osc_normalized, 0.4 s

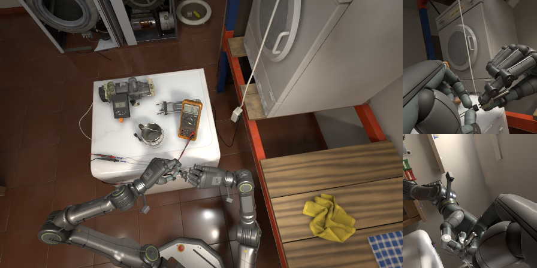R 490 314 62, -17 91 -39, -60 22 77, 0, tips 19 46 148, 19 67 149, 8 54 75, -12 51 67, -26 49 60. L 492 348 44, 63 -43 -65, -76 -16 -63, 0, tips 22 -45 128, 22 -67 129, 8 -53 77, -12 -50 69, -26 -49 62. Camera 372 153 965, 31 22 -93, 59 -81 1

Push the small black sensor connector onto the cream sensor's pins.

[0.000, 0.000, 0.000, 0.000, 0.000, 0.000, 1.00, -0.008, -0.002, 0.001, 0.000, -0.002, -0.006, 0.000, 0.000, 0.000, 0.000, 0.000, 0.000, 0.000, 0.000, 0.000, -0.003, -0.036, 0.009, 0.000, 0.000, 0.000, 1.00, 0.000, 0.000, 0.000, 0.000, 0.000, 0.000, 0.000, 0.000, 0.000, 0.000, 0.000, 0.000, 0.000, 0.000, 0.000]
